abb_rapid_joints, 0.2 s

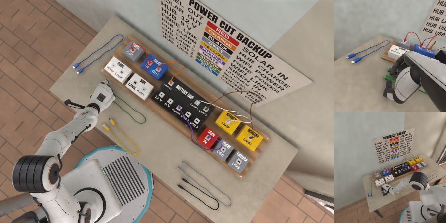R joints -59 28 129 27 -27 28, 358 504 3, -9 37 -92, 92 39 6, 10, tips 24 44 154, 25 89 157, 9 61 105, -14 57 93, -30 55 85. Torso joints 487. Base. Camera 529 49 1277, 7 13 -99, 86 -51 0
MoveAbsJ [-58.6,28.4,128.8,26.6,-27.1,28.1], vmax, fine, tool0;
g_MoveTo 9.8;
Set_thumb [24.1,44.3,154.4];
Set_index [25.0,89.2,156.5];
Set_middle [8.7,61.4,105.4];
Set_ring [-14.1,56.8,93.5];
Set_little [-30.3,55.5,85.0];
Set_torso [487.2];
Set_base [0.0,0.0,0.0];

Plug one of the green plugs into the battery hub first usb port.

MoveAbsJ [-58.6,28.7,128.8,26.6,-27.3,28.4], vmax, fine, tool0;
g_MoveTo 10.1;
Set_thumb [24.1,44.1,154.4];
Set_index [24.8,89.2,155.9];
Set_middle [8.6,61.8,106.0];
Set_ring [-14.2,56.8,93.6];
Set_little [-30.2,55.5,85.1];
